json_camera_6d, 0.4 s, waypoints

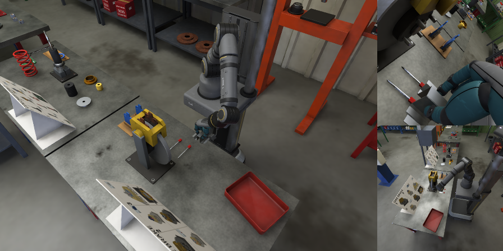R 57 43 1049, 0 67 74, -75 -49 44, 3, tips 14 30 104, 15 53 105, 5 38 52. Base. Camera 987, 0 -67 -74
{"arm": {"position": [0.057, 0.043, 1.049], "rotation": [-0.664, 0.553, -0.503, -0.747, -0.494, 0.444], "gripper": 0.003, "thumb": [0.014, 0.030, 0.104], "index": [0.015, 0.053, 0.105], "middle": [0.005, 0.038, 0.052]}, "base": [0.000, 0.000, 0.000]}

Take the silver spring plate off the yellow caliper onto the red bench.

{"arm": {"position": [0.075, 0.114, 1.128], "rotation": [-0.663, 0.552, -0.505, -0.748, -0.490, 0.447], "gripper": 0.000, "thumb": [0.017, 0.054, 0.093], "index": [0.017, 0.029, 0.094], "middle": [0.005, 0.038, 0.053]}, "base": [0.000, 0.000, 0.000]}
